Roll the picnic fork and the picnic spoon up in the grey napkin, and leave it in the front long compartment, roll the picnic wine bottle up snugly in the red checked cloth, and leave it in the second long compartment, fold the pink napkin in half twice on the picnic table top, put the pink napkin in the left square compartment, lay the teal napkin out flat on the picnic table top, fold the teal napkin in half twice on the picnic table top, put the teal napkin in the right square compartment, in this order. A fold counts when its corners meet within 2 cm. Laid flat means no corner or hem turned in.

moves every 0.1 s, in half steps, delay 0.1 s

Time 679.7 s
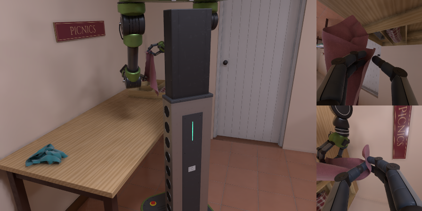C520 R483554736409528530475404514000t500492644i512503646m488502648e553583665 L470612746575547547447499585010t500513645i512487647m488487647e459585621

Lt500495500i500505500m500505500
Lt500495500i500505500m500505500
Lt500495500i500505500m500505500
Lt500495500i500505500m500505500
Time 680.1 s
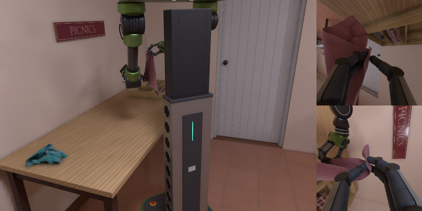C520 R483554736409528530475404514000t500492644i512503646m488502648e553583665 L470612746575547547447499585000t500508645i512492647m488492647e459585621

Lt500495500i500505500m500505500
Lt500494500i500506500m500506500
Lt500497499i500505499m500505499
Lt500489495i500509496m500510496
Lt500481489i500516492m500516492
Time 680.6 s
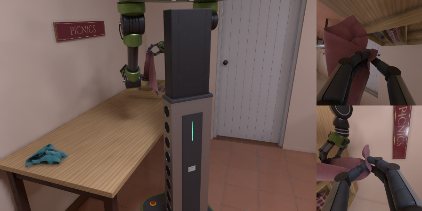C520 R483554736409528530475404514000t500492644i512503646m488502648e553583665 L470612746575547547447499585000t500507647i512494648m488494648e459585621

Lt500476487i500519491m500519490
Li500518491
hold
hold
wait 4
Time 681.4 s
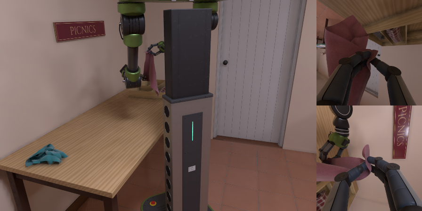C520 R483554736409528530475404514000t500492644i512503646m488502648e553583665 L470612746575547547447499585000t500505646i512496647m488495648e459585621

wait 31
Lt500478488
hold
hold
hold
hold
hold
hold
hold
hold
hold
hold
hold
hold
hold
hold
hold
hold
hold
hold
hold
hold
hold
hold
hold
hold
hold
hold
hold
hold
hold
